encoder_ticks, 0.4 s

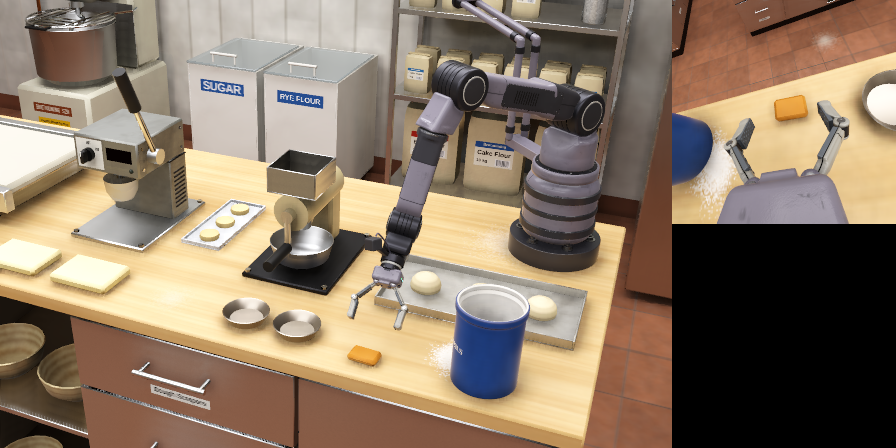R joints -12 68 95 -44 -37 -164, 556 204 965, 55 54 -63, 70 -71 -1, 79. Camera 1126 1331 1801, -36 -82 -45, -92 39 2
1911,2817,3126,1543,1630,186,79

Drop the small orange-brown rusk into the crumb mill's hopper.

1898,2898,3015,1528,1655,218,79
